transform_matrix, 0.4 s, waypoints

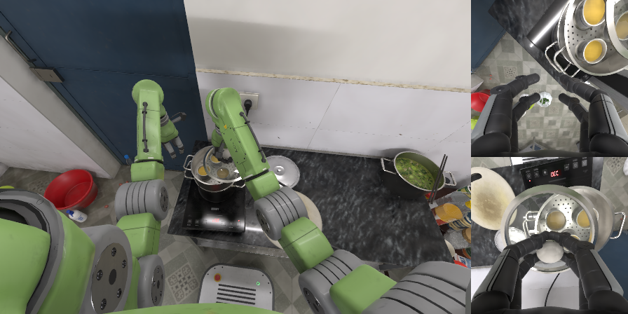R 503 93 1082, 0 -1 -100, 9 100 -1, 0, tips 19 -5 145, 18 4 145, -18 17 146, -18 -16 145. L 522 308 1063, -5 -6 -100, -69 -72 8, 31, tips 18 24 147, 18 -24 147, -18 -23 146, -18 24 147. Base. Camera 105 15 1682, 55 7 -83, 12 -99 0
right matrix: -0.996 0.088 0.004 0.503 0.088 0.996 -0.008 0.093 -0.005 -0.008 -1.000 1.082; gripper: 0.000; thumb: 0.019 -0.005 0.145; index: 0.018 0.004 0.145; middle: -0.018 0.017 0.146; ring: -0.018 -0.016 0.145
left matrix: 0.720 -0.692 -0.047 0.522 -0.693 -0.718 -0.061 0.308 0.008 0.077 -0.997 1.063; gripper: 0.031; thumb: 0.018 0.024 0.147; index: 0.018 -0.024 0.147; middle: -0.018 -0.023 0.146; ring: -0.018 0.024 0.147
base: 0.000 0.000 0.000

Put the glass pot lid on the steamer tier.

right matrix: -0.996 0.087 0.001 0.503 0.087 0.996 -0.002 0.093 -0.001 -0.002 -1.000 1.083; thumb: 0.018 0.020 0.129; index: 0.018 -0.028 0.121; middle: -0.018 -0.019 0.124; ring: -0.018 0.018 0.126
left matrix: 0.720 -0.692 -0.048 0.522 -0.693 -0.718 -0.059 0.308 0.007 0.076 -0.997 1.064; middle: -0.018 -0.024 0.147; ring: -0.018 0.025 0.146
base: 0.000 0.036 0.000
